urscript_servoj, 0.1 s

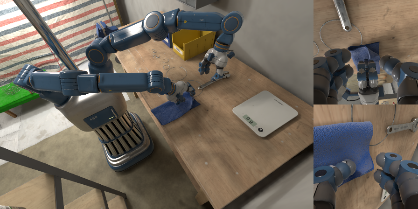R joints -37 88 36 42 -35 40 -28, 434 447 59, 5 64 -77, 5 77 64, 28, tips 0 -26 116, 15 24 117, -15 24 117. L joints 58 53 50 33 142 -102 -37, 440 572 136, 3 -34 -94, 100 -6 5, 40, tips 0 32 116, 15 -30 117, -15 -31 117. Torso joints 160. Camera 825 170 642, -58 18 -80, 47 87 -14
servoj([-0.6487, 1.5368, 0.6345, 0.7341, -0.6080, 0.7063, -0.4876]) # right
rq_move(194) # right
set_thumb([0.000, -0.026, 0.116]) # right
set_index([0.015, 0.024, 0.117]) # right
set_middle([-0.015, 0.024, 0.117]) # right
servoj([1.0159, 0.9184, 0.8717, 0.5783, 2.4798, -1.7795, -0.6432]) # left
rq_move(166) # left
set_thumb([0.000, 0.032, 0.116]) # left
set_index([0.015, -0.030, 0.117]) # left
set_middle([-0.015, -0.031, 0.117]) # left
set_torso([0.160])

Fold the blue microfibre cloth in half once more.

servoj([-0.6402, 1.5394, 0.6456, 0.7488, -0.6063, 0.6654, -0.4952]) # right
rq_move(178) # right
set_thumb([0.000, -0.030, 0.116]) # right
set_index([0.015, 0.028, 0.117]) # right
set_middle([-0.015, 0.028, 0.118]) # right
servoj([1.0165, 0.9178, 0.8719, 0.5799, 2.4801, -1.7789, -0.6426]) # left
rq_move(165) # left
set_thumb([0.000, 0.033, 0.116]) # left
set_middle([-0.015, -0.030, 0.117]) # left
